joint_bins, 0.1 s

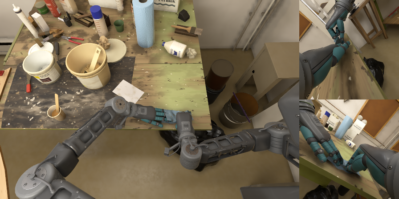R joints 42 9 -90 110 -24 -107 89, 421 73 818, 47 -5 -88, 87 -13 48, 0, tips 14 41 125, 17 51 126, 6 45 63, -10 43 56. L joints 57 62 -82 99 122 -51 -89, 452 195 767, 8 -22 -97, 17 96 -20, 29, tips 56 -104 74, 26 -143 97, 4 -153 102, -16 -142 101. Torso joints 359. Base. Camera 145 215 1587, 46 -3 -89, -13 -99 -4

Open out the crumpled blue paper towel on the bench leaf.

128 128 128 128 128 128 128 0 128 128 128 128 128 128 128 128 128 128 128 128 129 128 128 129 128 128 129 38 128 128 128 129 127 128 128 128 128 127 125 124 128 128 128 128
